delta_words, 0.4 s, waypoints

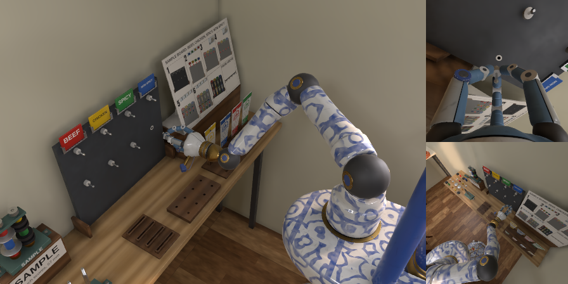R -160 904 1084, -84 5 55, -4 -100 3, 12, tips 0 -15 146, 12 7 146, -12 7 146. Base. Camera 1088, 0 65 76, 100 0 0

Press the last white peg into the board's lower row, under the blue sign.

R left 26 up 2 away 16 tipaway 2 ccw 1 tipleft 3 close 11t500511494i487492492m513493492 B500500500
